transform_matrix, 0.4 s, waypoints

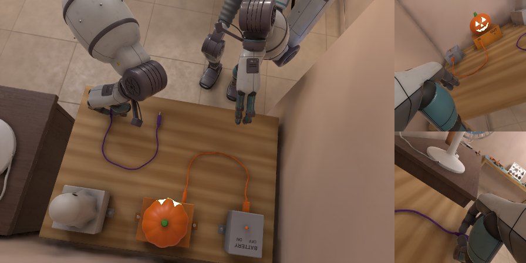R 739 -248 12, 1 -4 -100, 26 -96 5, 0, tips 24 44 132, 27 69 135, 9 54 81. L 542 101 62, 14 8 -99, -87 -46 -16, 119, tips 21 14 152, 30 -130 154, 6 -130 154. Base. Camera 935 65 793, -31 -5 -95, -41 91 9
right matrix: 0.965 0.262 0.011 0.739 0.262 -0.964 -0.044 -0.248 -0.001 0.045 -0.999 0.012; gripper: 0.000; thumb: 0.024 0.044 0.132; index: 0.027 0.069 0.135; middle: 0.009 0.054 0.081
left matrix: 0.468 -0.872 0.144 0.542 -0.884 -0.461 0.079 0.101 -0.002 -0.165 -0.986 0.062; gripper: 0.119; thumb: 0.021 0.014 0.152; index: 0.030 -0.130 0.154; middle: 0.006 -0.130 0.154
base: 0.000 0.000 0.000

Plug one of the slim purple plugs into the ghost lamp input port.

right matrix: 0.735 0.678 -0.020 0.753 0.678 -0.735 0.004 -0.246 -0.012 -0.017 -1.000 0.032; thumb: 0.025 0.055 0.127; index: 0.029 0.057 0.128; middle: 0.009 0.055 0.079
left matrix: 0.465 -0.874 0.143 0.543 -0.885 -0.458 0.079 0.101 -0.004 -0.163 -0.987 0.063
